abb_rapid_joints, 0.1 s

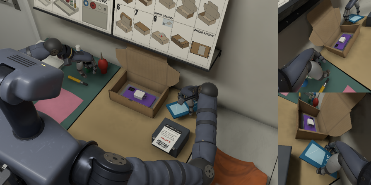R joints 48 36 -39 76 72 -70 -33, 625 -225 67, 0 0 -100, 61 79 0, 75, tips 15 5 126, 21 94 126, 4 95 125, -13 95 122, -28 94 107. L joints 45 58 -46 109 68 -59 13, 539 222 127, 0 -14 -99, -87 50 -6, 16, tips 15 -25 124, 15 -68 125, 7 -43 74, -10 -40 66, -21 -39 60. Torso joints 688. Base. Camera -189 -482 1135, 56 34 -76, 50 -87 -2
T_ROB_R: MoveAbsJ [47.6,36.4,-38.6,76.5,71.7,-69.8,-33.5], vmax, fine, tool0;
T_ROB_R: g_MoveTo 75.3;
T_ROB_R: Set_thumb [14.9,4.6,125.8];
T_ROB_R: Set_index [21.0,94.4,126.3];
T_ROB_R: Set_middle [3.9,95.5,125.4];
T_ROB_R: Set_ring [-12.6,94.6,121.6];
T_ROB_R: Set_little [-27.5,93.6,107.2];
T_ROB_L: MoveAbsJ [44.6,58.1,-46.1,109.2,68.2,-58.7,13.1], vmax, fine, tool0;
T_ROB_L: g_MoveTo 15.6;
T_ROB_L: Set_thumb [14.9,-25.0,124.2];
T_ROB_L: Set_index [15.4,-68.0,125.5];
T_ROB_L: Set_middle [6.6,-43.3,74.0];
T_ROB_L: Set_ring [-9.9,-40.3,66.3];
T_ROB_L: Set_little [-21.1,-39.3,59.6];
Set_torso [687.9];
Set_base [0.0,0.0,0.0];

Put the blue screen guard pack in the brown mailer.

T_ROB_R: MoveAbsJ [47.0,38.0,-39.0,81.3,67.5,-68.3,-23.4], vmax, fine, tool0;
T_ROB_R: g_MoveTo 60.6;
T_ROB_R: Set_thumb [15.0,16.3,126.1];
T_ROB_R: Set_index [20.9,86.8,127.2];
T_ROB_R: Set_middle [3.9,93.3,125.5];
T_ROB_R: Set_ring [-12.6,93.1,121.7];
T_ROB_L: MoveAbsJ [44.6,58.1,-46.1,109.3,68.2,-58.7,13.1], vmax, fine, tool0;
T_ROB_L: g_MoveTo 15.7;
T_ROB_L: Set_thumb [15.0,-24.8,124.2];
T_ROB_L: Set_index [15.3,-68.1,125.5];
T_ROB_L: Set_middle [6.5,-43.4,73.5];
T_ROB_L: Set_ring [-9.9,-40.2,65.8];
T_ROB_L: Set_little [-20.9,-39.3,59.7];
